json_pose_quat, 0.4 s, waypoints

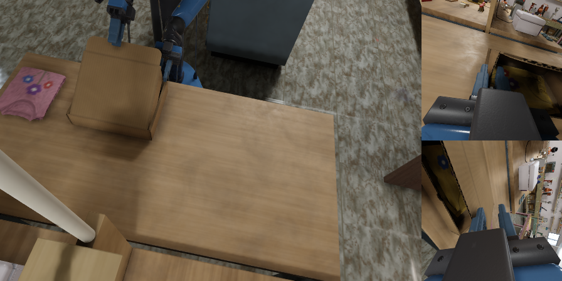R 434 -26 214, 84 1 -54, 54 1 84, 26. L 459 131 118, 98 1 -17, 3 -100 7, 16. Base. Camera 1125 348 901, -50 0 -87, -17 98 10
{"right": {"position": [0.434, -0.026, 0.214], "rotation": [0.338, 0.618, 0.623, 0.341], "gripper": 0.026}, "left": {"position": [0.459, 0.131, 0.118], "rotation": [0.020, 0.765, 0.035, 0.643], "gripper": 0.016}, "base": [0.000, 0.000, 0.000]}

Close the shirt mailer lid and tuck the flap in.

{"right": {"position": [0.434, -0.026, 0.215]}, "left": {"position": [0.432, 0.132, 0.122], "rotation": [-0.009, 0.798, -0.006, 0.603]}}
